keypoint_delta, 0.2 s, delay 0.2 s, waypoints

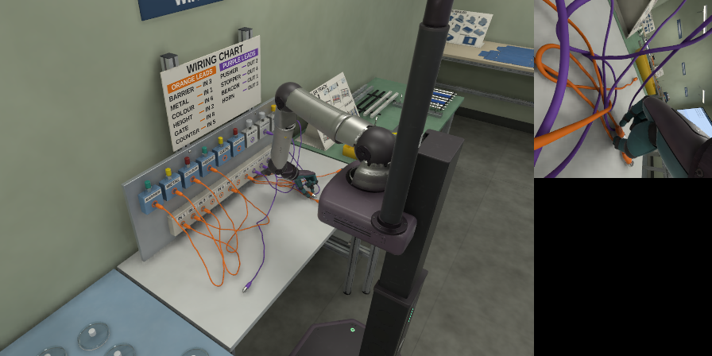R 183 1037 1359, 43 88 -22, 58 -8 81, 10, tips 15 29 125, 15 65 126, 7 44 74, -10 40 66, -21 39 60. Base. Camera 1055, 0 58 82, 100 0 0

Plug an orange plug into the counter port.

R500501500502499505496500496t500506500i500494500m500499500r500500501l500500500 B500500500
